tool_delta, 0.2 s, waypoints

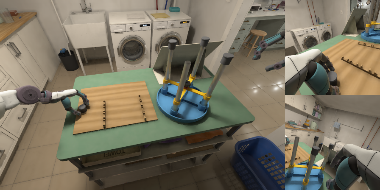R 487 275 456, -37 92 14, -49 -32 81, 40, tips 22 28 153, 30 88 154, 6 88 154. L -346 581 463, 41 91 -10, -33 5 -94, 50, tips 21 -22 153, 30 -92 154, 6 -93 154. Base. Head 6 46. Camera 617, 0 72 70, 100 0 0

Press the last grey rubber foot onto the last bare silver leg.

R500500500500500500501t500499500i500500500m500500500 L500500500500500500487t500492500i500507500m500508500
